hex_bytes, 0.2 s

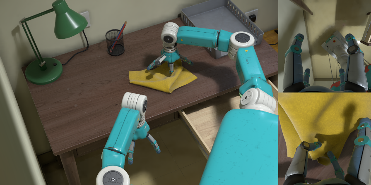R 58 1409 1504, 0 100 10, -10 -10 99, 26, tips 0 -20 123, 96 0 109, 0 19 123, -96 0 109. L -76 1292 991, 0 100 0, 37 0 93, 126, tips 0 73 123, 73 0 123, 0 -73 123, -73 0 123. Camera 2197, -4 72 69, 100 6 0

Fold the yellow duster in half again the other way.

8058647F78767FC7FFCA5800800800800800800800800800800800800800800800800800800000800800800800800800800800800800800800
